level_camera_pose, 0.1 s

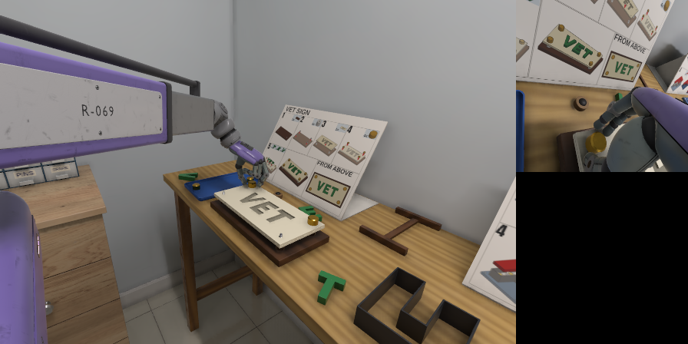R -11 324 763, 0 100 0, 99 0 -15, 31, tips 15 24 122, 23 71 123, 6 71 123, -9 30 76, -18 32 68. Base. Camera 391, 1 36 93, 100 -2 0
R497581441500600500599500485031t500500500i500500500m500500500r500500500l500500500 B500500500

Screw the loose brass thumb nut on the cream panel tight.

Ri500501500r500501502l500501502
